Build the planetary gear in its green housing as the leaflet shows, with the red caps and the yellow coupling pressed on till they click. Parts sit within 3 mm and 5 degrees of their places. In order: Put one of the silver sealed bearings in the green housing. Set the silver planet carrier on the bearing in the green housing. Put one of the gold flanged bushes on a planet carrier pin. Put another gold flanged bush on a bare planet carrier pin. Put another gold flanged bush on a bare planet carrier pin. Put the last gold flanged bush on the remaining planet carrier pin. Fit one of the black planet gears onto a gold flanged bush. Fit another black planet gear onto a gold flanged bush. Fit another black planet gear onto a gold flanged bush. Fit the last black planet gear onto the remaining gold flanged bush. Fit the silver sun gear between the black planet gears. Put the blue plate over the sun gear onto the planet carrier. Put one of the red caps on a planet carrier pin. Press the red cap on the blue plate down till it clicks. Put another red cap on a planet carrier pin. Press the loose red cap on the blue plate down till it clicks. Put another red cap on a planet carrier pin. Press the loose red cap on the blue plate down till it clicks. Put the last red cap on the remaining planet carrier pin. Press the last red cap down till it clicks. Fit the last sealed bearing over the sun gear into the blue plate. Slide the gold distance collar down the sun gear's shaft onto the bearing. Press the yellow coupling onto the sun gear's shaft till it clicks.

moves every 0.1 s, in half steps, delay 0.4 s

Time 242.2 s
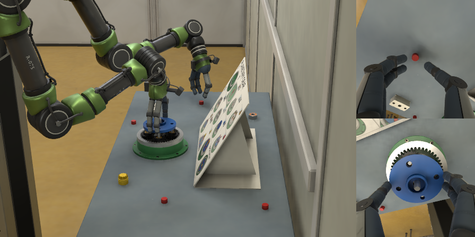C523 R480691686500600499472499404100t500443646i512560648m488560648e407659621 L517702779500600500552500414034t500526645i512475647m488475647e439652742

R497508499
R497506499
R497508499
R499506496
R499506496500502500500
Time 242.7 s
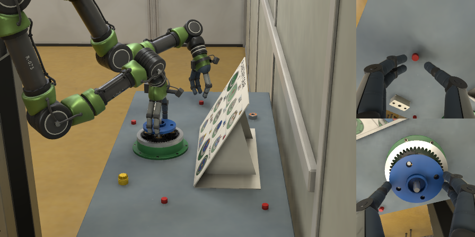C523 R480693685500600499472499404100t500443646i512560648m488560648e406659621 L517702779500600500552500414034t500526645i512475647m488475647e439652742

R499506498500504500500
R497508499500506500500
R497508499t500524500i500481501m500482501
R497508499500504500500
hold
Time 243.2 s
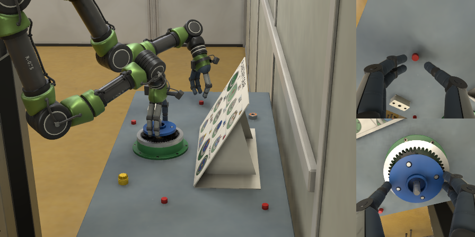C523 R480694685500600499471499404100t500443646i512559648m488560648e406659621 L517702779500600500552500414034t500526645i512475647m488475647e439652742

hold
hold
hold
Rt500512501i500490501m500490501
Rt500499500i500500501m500500501
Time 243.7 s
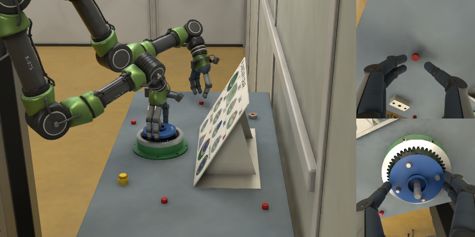C523 R480696685500600499468499405100t500443646i512560647m488560647e406659620 L517702779500600500552500414034t500526645i512475647m488475647e439652742

Rt500498500i500501500m500501500
Rt500497500i500503500m500503500
Rt500497500i500503500m500503500
Rt500491500i500507500m500507500
R497500499t500491500m500505500
hold
Rt500497499i500501499
hold
Rm500500499
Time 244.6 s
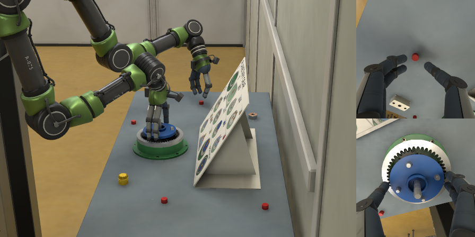C523 R480696685500600499468499405115t500435646i512567647m488567647e406659620 L517702779500600500552500414034t500526645i512475647m488475647e439652742

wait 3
R499490498
R499478498
R499462498
R497450499
R499440498
R499436498t500501500i500499500m500499500
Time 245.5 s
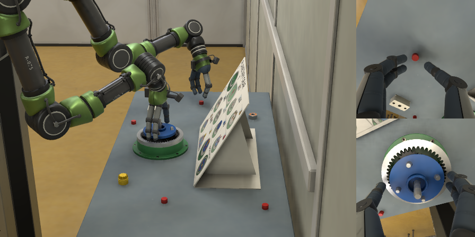C523 R480696685500600499468499405121t500430645i512569646m488569646e406659621 L517702779500600500552500414034t500526645i512475647m488475647e439652742

R499440492
R499448481500502500500t500501500
R501462468t500505501i500496501m500496501
R501476457500504500500t500504500i500496500m500496500
R500488449t500505501i500495501m500495501
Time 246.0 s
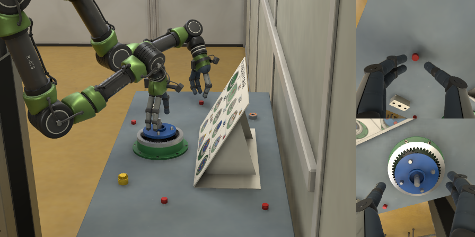C523 R480686685500600499468499405120t500431645i512568646m488568646e408658622 L517702779500600500552500414034t500526645i512475647m488475647e439652742

R499494445500504500500t500512502i500490502m500490502
R499498439500504500500t500501500i500499500m500499500
R498500430500506500500t500507501i500495501m500495501
R501502416500506500500t500498499i500501499m500501499
R502504401500506500500t500505499i500494499m500494499
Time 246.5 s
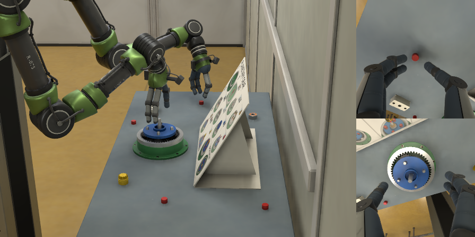C523 R481680679500600499467499406110t500436646i512564647m488563647e407659620 L517702779500600500552500414034t500526645i512475647m488475647e439652742

R501506385500508500500t500499499i500501499m500501499
R500506372498508501500t500508500i500495500m500495500
R502506365498510501500t500504499i500496499m500496499
R501506363498510501500t500510500i500489500m500489500
R503508363500510500500t500510500i500489500m500489500
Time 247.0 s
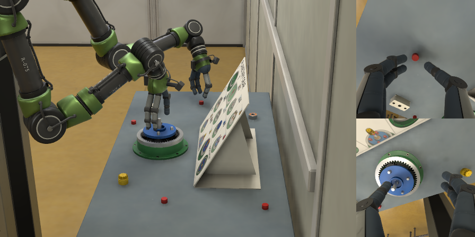C523 R481680663500600500463500407097t500443646i512557647m488557647e402660614 L517702779500600500552500414034t500526645i512475647m488475647e439652742

R504508364500510500500t500511500i500488500m500488500
R503506363499508498500t500511500i500489500m500488500
R502504365497508499500t500503500i500498500m500497500
R503504369498508501500t500511498i500491499m500491499
R512506374498510501500t500506500i500494500m500494500
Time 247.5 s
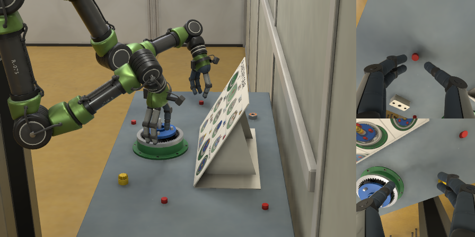C523 R482681637499600500457500410076t500453646i512547647m488547647e396661610 L517702779500600500552500414034t500526645i512475647m488475647e439652742

R523510381500510500500t500506500i500488500m500489500
R536512389500510500500t500505500i500489500
R558512402498510501500t500505500i500495500m500495500
R575514415498510501500t500505500i500495500m500495500
R594514436497510499500t500505500i500497500m500496500
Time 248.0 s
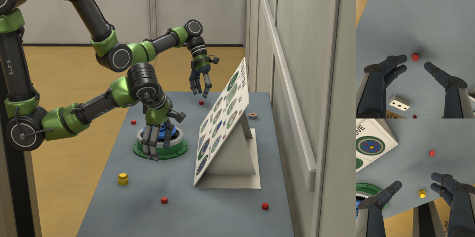C523 R484683611500600500452500412052t500466645i512536646m488535646e397661608 L517702779500600500552500414034t500526645i512475647m488475647e439652742

R604514452499510498500t500506499i500494499m500495499 L497498499
R614512467499510498500t500502500i500498500m500498500
R620510478499510498500t500507498i500494499m500494499
R624510485499510498500t500499500i500501500m500500501
R626510490499510498500 Li500501500m500501500
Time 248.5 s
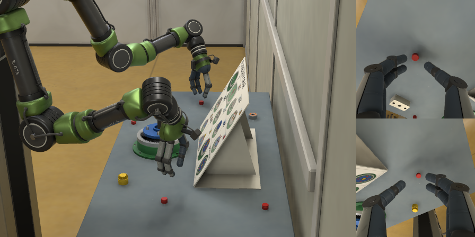C523 R495685595499600500446500416038t500472645i512527647m488527647e408659603 L517702779500600500552500414034t500526645i512475647m488475647e439652742

R623510492499510498500t500497501 L499500498500498500500t500499500
R616508492499510498500m500501500 L499504498500494500500t500500501
R603508490499508498500 L501508496500492500500t500497499i500503499m500503499
R590508491499508498500 L499512496500490500500t500497500i500503500m500503500
R576508493499506498500 L501512496500488500500t500497499i500503499m500503499
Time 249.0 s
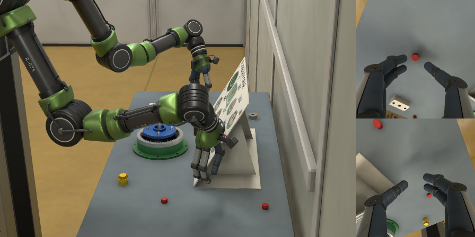C523 R519688590499600500441500419031t500475645i512524646m488524647e428652598 L517702779500600500552500414034t500526645i512475647m488475647e439652742

R569508496499506498500 L499514496501488497500t500498500i500502500m500502500
R561512497 L499516496t500498499i500502499m500502499
R556518497499504498500 L499520496t500501500i500499500m500499500
R548528497 L499520498t500498500i500502500m500502500
R539536501 L499518498500500500500t500495499i500504499m500504499
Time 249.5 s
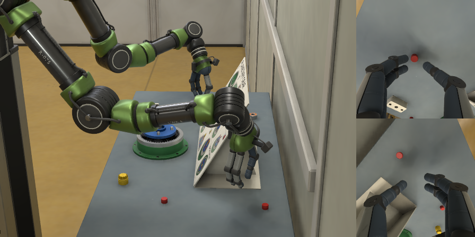C523 R541691588499600500436499423033t500474645i512525646m488525647e447640595 L517704778500600500557500418027t500523645i512478646m488478646e438653741

R527540503501502497500 L497516499
R517540505 L497512499t500502501i500499501m500499501
R510534505 L496510499m500497501
R506526504 L496510499i500497501
hold
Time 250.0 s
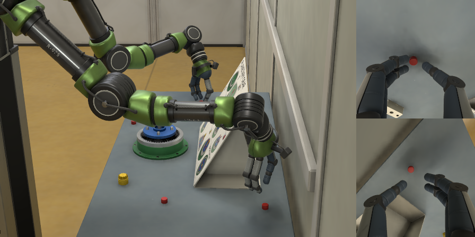C523 R551695587499600500434499425033t500474645i512525646m488525647e455632594 L517707778501600500559500419023t500520645i512480646m488480646e437653741

R498506501
hold
hold
hold
R497498499 Lt500496500i500504500m500504500
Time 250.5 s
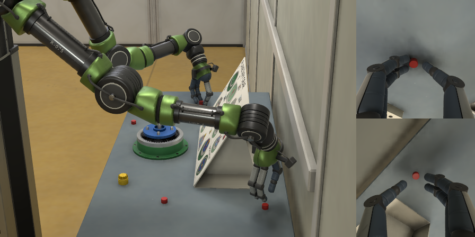C523 R554702588500600500434500425033t500474645i512525646m488525647e459628594 L517710778500600500559500419026t500522646i512479647m488479646e437653741

Lt500495500i500505500m500505500
Lt500495500
Lt500495500i500505500m500505500
Lt500495500i500505500m500505500
Lt500495500i500505500m500505500
Lt500494500i500505500m500505500
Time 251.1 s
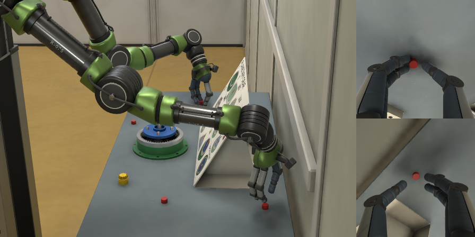C523 R554702588500600500434500425033t500474645i512525646m488525647e459628594 L517710778501600500559500419021t500520646i512482647m488482647e437653741

Lt500500499i500500499m500505500
Lt500497499i500502499m500501500
Lt500493497i500506498m500503498
Lt500488495i500510497m500506497
Lt500486494i500512496m500509496
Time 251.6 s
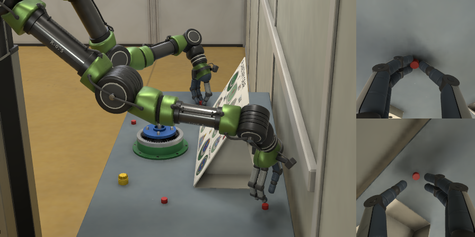C523 R554702588500600500434500425033t500474645i512525646m488525647e459628594 L517710778501600500559500419010t500514646i512487647m488488647e437653741

hold
hold
L497490499
L497480499
L499464498
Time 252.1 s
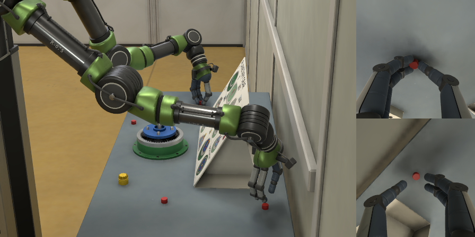C523 R554702588500600500434500425033t500474645i512525646m488525647e459628594 L517710778500600500559500419007t500512645i512487647m488489646e437653741

L499450498
L499438498
L497430499
L497426497
L495424491
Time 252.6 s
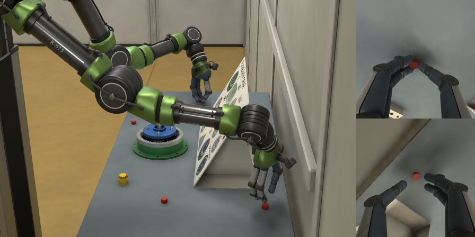C523 R554702588500600500434500425033t500474645i512525646m488525647e459628594 L517707778501600500559500419006t500512645i512488647m488489646e437653741

L490428478501498502500
L484438461501496502500
L478454444
L472472434501494502500
L466484423501494502500
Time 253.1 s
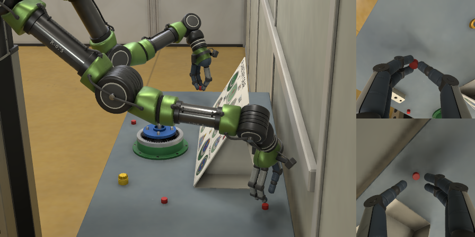C523 R554702588500600500434500425033t500474645i512525646m488525647e459628594 L517692777501600500559500419006t500512645i512488647m488489646e438653741

L460492413501492504500
L455496401503492503500t500489496i500512495
L452498392503490503500
L448500387503490503500
L447500385501490504500
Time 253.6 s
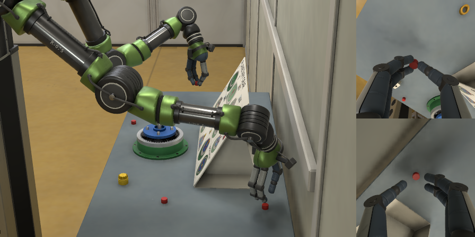C523 R554702588500600500434500425033t500474645i512525646m488525647e459628594 L512686764499600501562502422006t500512645i512488647m488489646e431656734

L447500385501490502500
L449500384501490502500
L449498384503490501500
L450498386503490503500
L451496390503490503500
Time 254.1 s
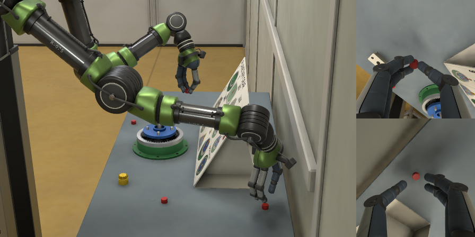C523 R554702588500600500434500425033t500474645i512525646m488525647e459628594 L502686743497600504567505426006t500512645i512488647m488490646e418660722

L454496398501490502500
L459498404501492502500
L462500414501492502500
L466500423501494502500
L469498433501494502500
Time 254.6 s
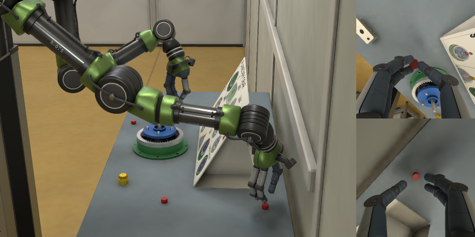C523 R554702588500600500434500425033t500474645i512525646m488525647e459628594 L493686723495600506572508431006t500512645i512488647m488489646e406661718

L473498444
L478500451500496500500
L480502458500496500500
L482502462500496500500
L483502464500496500500
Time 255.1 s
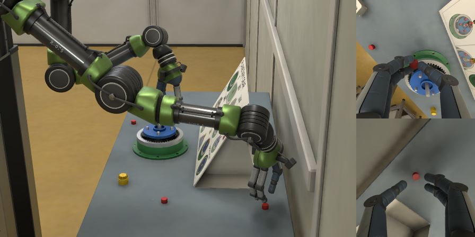C523 R554702588500600500434500425033t500474645i512525646m488525647e459628593 L486686706493600507575509434006t500512645i512488647m488489646e397660718

L484504468
L485510469
L489514474501498502500
L491518482
L495518491
